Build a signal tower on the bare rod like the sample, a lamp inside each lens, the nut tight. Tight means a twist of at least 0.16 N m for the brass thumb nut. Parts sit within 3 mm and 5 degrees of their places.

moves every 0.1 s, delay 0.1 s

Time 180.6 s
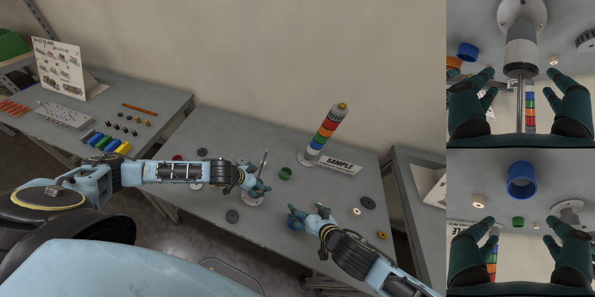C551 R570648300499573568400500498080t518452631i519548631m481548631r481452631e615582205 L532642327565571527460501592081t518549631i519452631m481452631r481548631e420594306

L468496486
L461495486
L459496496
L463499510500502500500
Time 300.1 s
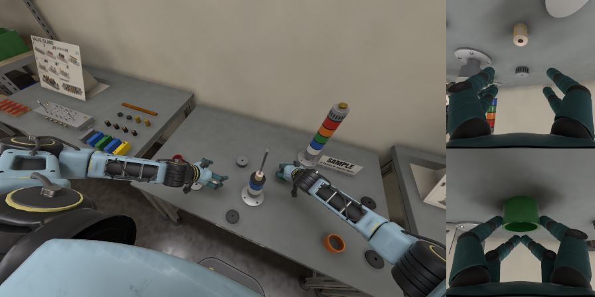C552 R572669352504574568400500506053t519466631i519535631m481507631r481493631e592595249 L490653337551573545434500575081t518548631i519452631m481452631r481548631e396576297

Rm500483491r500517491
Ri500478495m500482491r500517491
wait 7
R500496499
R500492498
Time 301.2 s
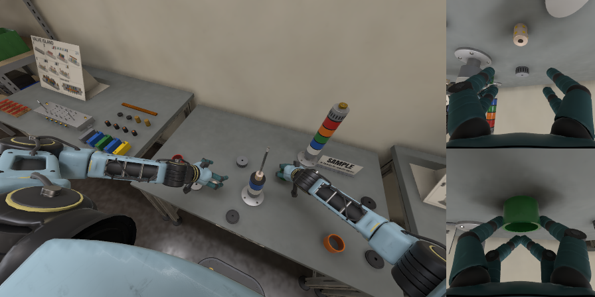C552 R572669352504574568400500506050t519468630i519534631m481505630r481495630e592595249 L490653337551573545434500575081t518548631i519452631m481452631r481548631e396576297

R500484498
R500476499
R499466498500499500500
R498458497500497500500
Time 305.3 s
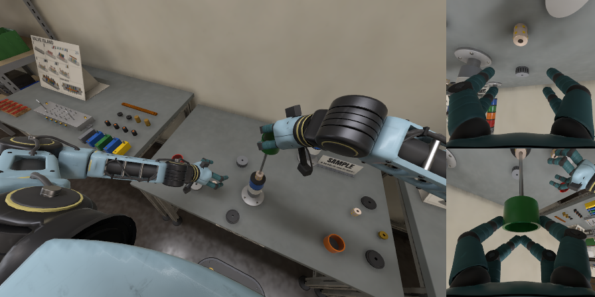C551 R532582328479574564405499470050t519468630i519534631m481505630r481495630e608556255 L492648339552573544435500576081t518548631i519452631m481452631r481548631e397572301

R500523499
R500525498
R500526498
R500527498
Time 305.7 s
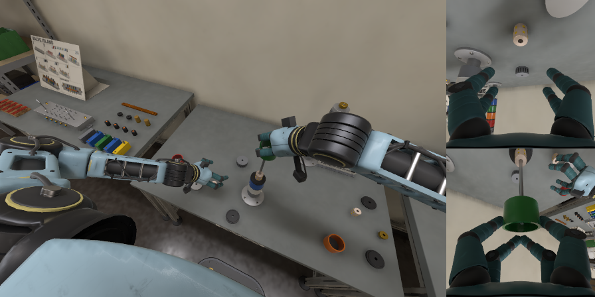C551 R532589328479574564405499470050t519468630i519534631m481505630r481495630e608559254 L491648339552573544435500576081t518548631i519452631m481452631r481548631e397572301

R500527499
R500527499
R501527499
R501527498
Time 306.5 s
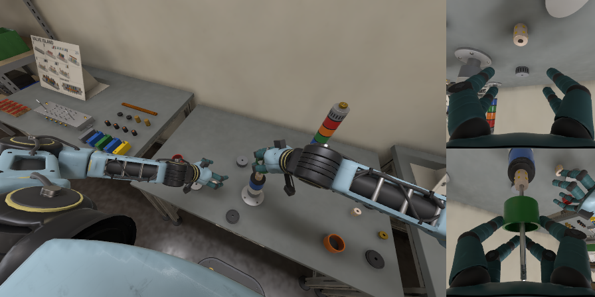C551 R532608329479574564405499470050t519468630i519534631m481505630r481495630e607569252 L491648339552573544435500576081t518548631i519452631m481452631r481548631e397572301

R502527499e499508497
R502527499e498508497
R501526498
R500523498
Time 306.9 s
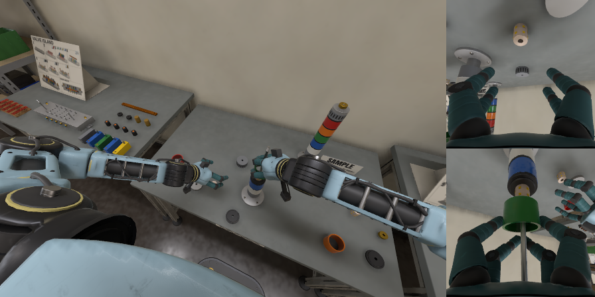C551 R532618329479574564405499470050t519468630i519534631m481505630r481495630e607572250 L492649339552573544435500576081t518548631i519452631m481452631r481548631e397572301

R499519498
R499513499
R499509498
hold
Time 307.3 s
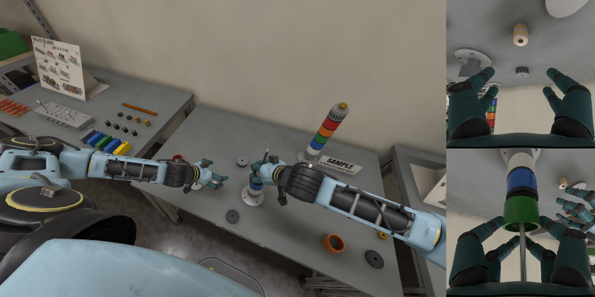C551 R532623328479574564405499470049t519468630i519534631m481505630r481495630e606575250 L491649339552573544435500576081t518548631i519452631m481452631r481548631e397572301

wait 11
R500500499
hold
R500500500
R500500500
R500501500
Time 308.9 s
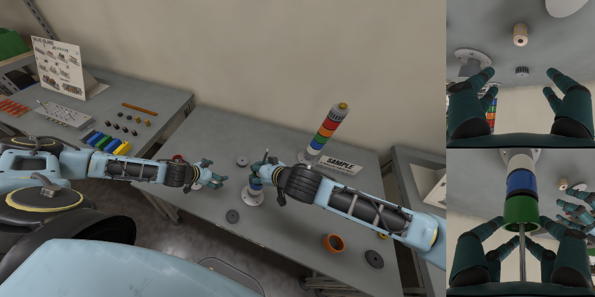C551 R532624329479574564405499470049t519468630i519534631m481505630r481495630e606576250 L491649339552573544435500576081t518548631i519452631m481452631r481548631e397572301

hold
R500501499
R500501499
R500502499
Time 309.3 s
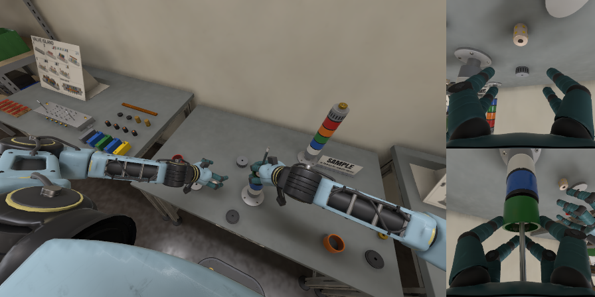C551 R531625329479574564405499470049t519468630i519534631m481505630r481495630e605576250 L492649339552573544435500576081t518548631i519452631m481452631r481548631e397572301

hold
R501502499
R501502499
R501502499
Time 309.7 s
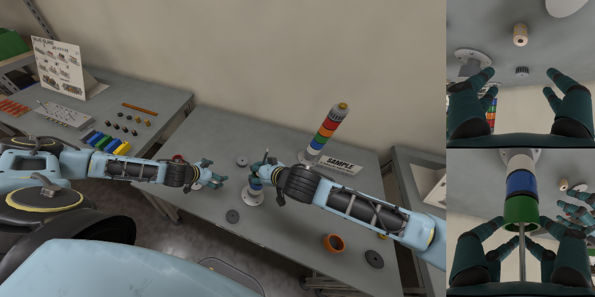C551 R531625329479574564405499470049t519468630i519534631m481505630r481495630e605576250 L491649339552573544435500576081t518548631i519452631m481452631r481548631e397572301

R500502499
hold
R500502499
R500502499
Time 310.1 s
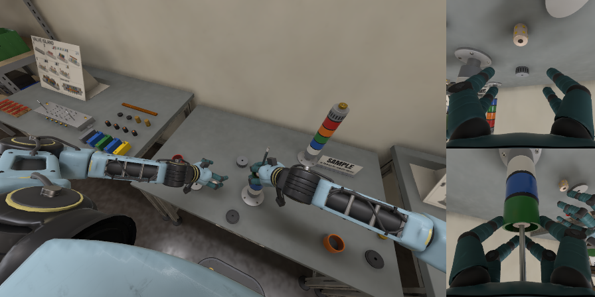C551 R531626329479574564405499470049t519468630i519534631m481505630r481495630e605577250 L492649339552573544435500576081t518548631i519452631m481452631r481548631e397572301

hold
R500503499
R500499499
hold
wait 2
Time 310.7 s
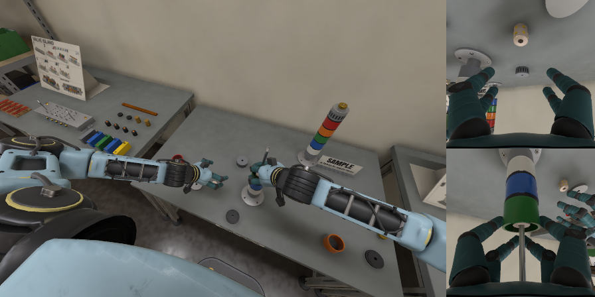C551 R531626329479574564405499470049t519468630i519534631m481505630r481495630e605577250 L492649340552573544435500576081t518548631i519452631m481452631r481548631e397572301

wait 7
Rt500507499i500486497m500489495r500511495
Rt500501500i500498500m500498499r500502499
Rt500498500i500502500m500502500r500498500
Rt500497500i500504500m500504500r500496500
Rt500493500i500507500m500511500r500489500
Rt500479500i500520500m500535501r500465501
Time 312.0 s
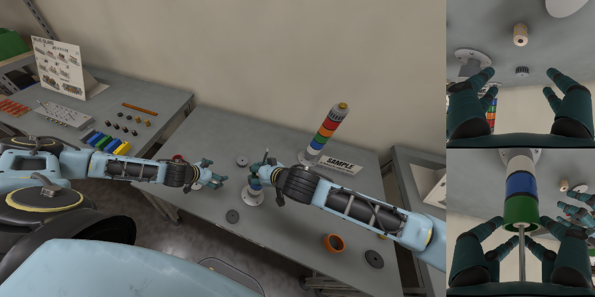C551 R531626329479574564405499470058t519464631i519538631m481510631r481490630e605577250 L491649339552573544435500576081t518548631i519452631m481452631r481548631e397572301

Rt500482500i500518500m500537500r500463500
Rt500491500i500509500m500529500r500471500
Rt500502500i500499500m500515499r500485499
Rt500504500i500495500
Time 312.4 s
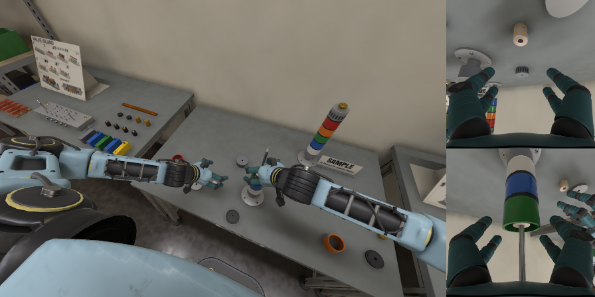C551 R531626329479574564405499470087t519449631i519553631m481545632r481455632e605577250 L492649339552573544435500576081t518548631i519452631m481452631r481548631e397572301

hold
Ri500497500
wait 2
R501499496
R503499492
R505498484
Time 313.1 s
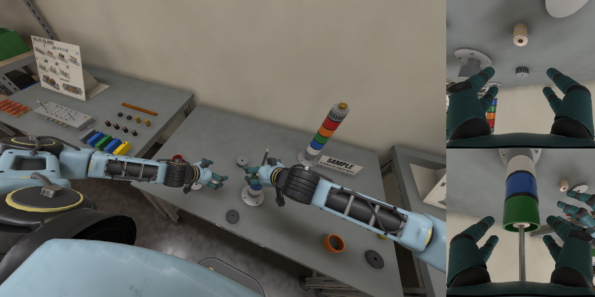C551 R531626329479574564405499470080t519451631i519548631m481547631r481452631e605577250 L491649339552573544435500576081t518548631i519452631m481452631r481548631e397572301

R507497477
R511496468
R515495462
R522497461500502500500
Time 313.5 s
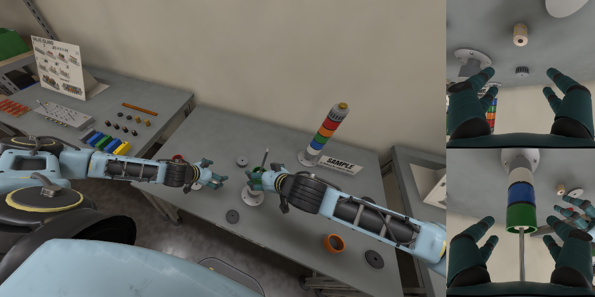C552 R533629319478574564405499469080t519451631i519548631m481547631r481452631e610580241 L490653337551573545434500575081t518548631i519452631m481452631r481548631e397576297

R529500466500505500500
R536506478500508500500
R542510490500509500500
R544512497499510500500
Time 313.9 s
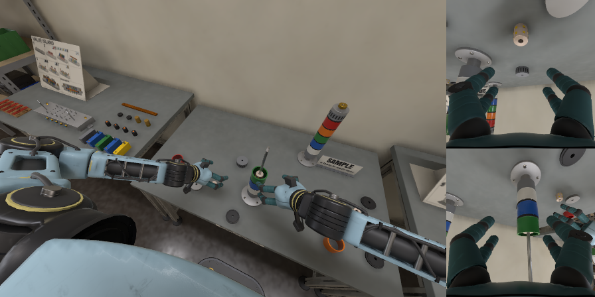C551 R544625311483574566403499475080t519451631i519548631m481548631r481452631e616575231 L491649339552573544435500576081t518548631i519452631m481452631r481548631e397572301

R546512500500510500500
R547512501500510499500
R547513501500510499500
R547513502500510499500
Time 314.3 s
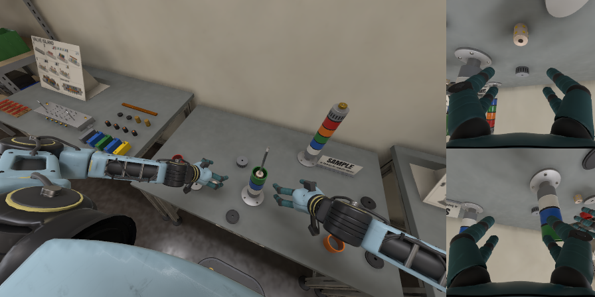C551 R559630312490574567401499486080t519451631i519548631m481548631r481452631e619572223 L491649339552573544435500576081t518548631i519452631m481452631r481548631e397572301

R547512503500510500500
R547512503501510500500
R547513502501510500500
R547513502501510499500
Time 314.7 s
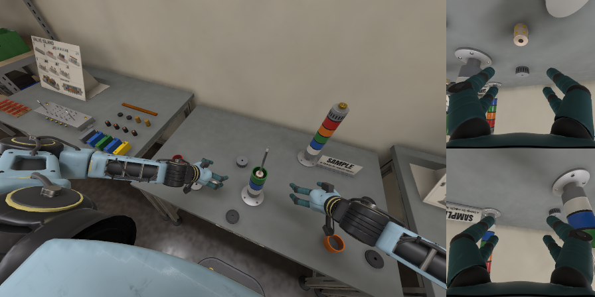C551 R575634313498574568400499498080t519451631i519548631m481548631r481452631e620571217 L491649340552573544435500576081t518548631i519452631m481452631r481548631e397572301

R547513502500510499500e502494492
R546512502500510499500
R545512502500510500500
R545512502500510500500
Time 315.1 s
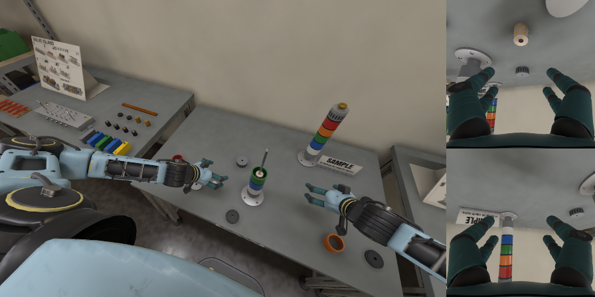C551 R590639314506573568400500509080t519451631i519548631m481548631r481452631e621569214 L491649340552573544435500576081t518548631i519452631m481452631r481548631e397572301

R546512503501510500500
R546512503501509499500
R546513503501510499500
R545513503500510499500
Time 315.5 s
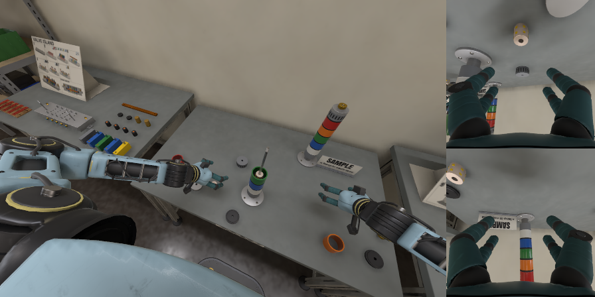C551 R604643315512573567402499518080t519451631i519548631m481548631r481452631e621569213 L491649340552573544435500576081t518548631i519452631m481452631r481548631e397572301

R544513503500510500500
R544512503500510500500
R545511502500510499500
R545511502501510499500
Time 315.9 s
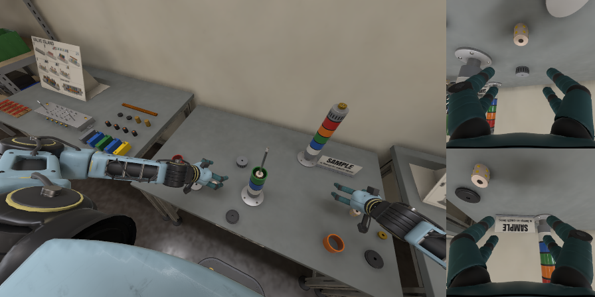C551 R619647316519573565404500529080t519451631i519548631m481548631r481452631e620570214 L491649340552573544435500576081t518548631i519452631m481452631r481548631e397572301

R545511502501510499500
R545511502501510499500
R545511502500510500500
R545512502500510500500
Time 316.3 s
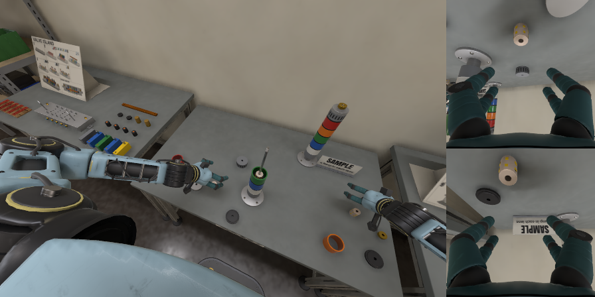C551 R636652317528572563409500541080t519451631i519548631m481548631r481452631e619573218 L491649340552573544435500576081t518548631i519452631m481452631r481548631e397572301

R544513503500510499500
R540519503500509499500
R533525503500508499500
R521530502
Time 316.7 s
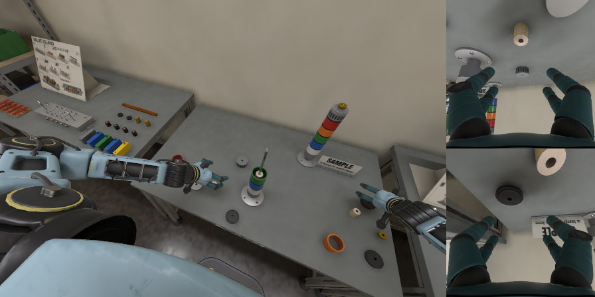C551 R651657319534573560414500550080t519451631i519548631m481548631r481452631e617576224 L491649339552573544435500576081t518548631i519452631m481452631r481548631e397572301

R511530500
R504525499
R500517499
R499509499
